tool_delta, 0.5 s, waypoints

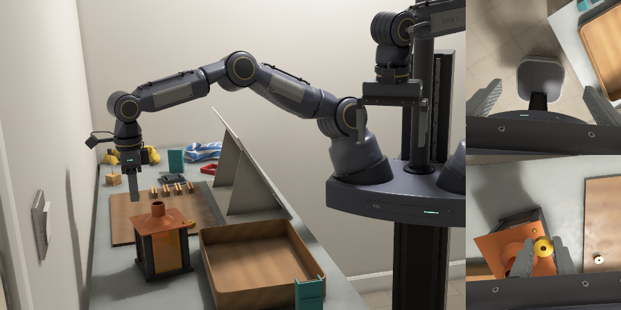R -273 514 1374, 0 100 0, -20 0 98, 25. L 307 346 1175, 0 100 0, -91 0 42, 110. Base. Camera 700, -2 30 96, 100 6 0

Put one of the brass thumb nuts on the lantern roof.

R503484500500500490475 L500500500 B500500500
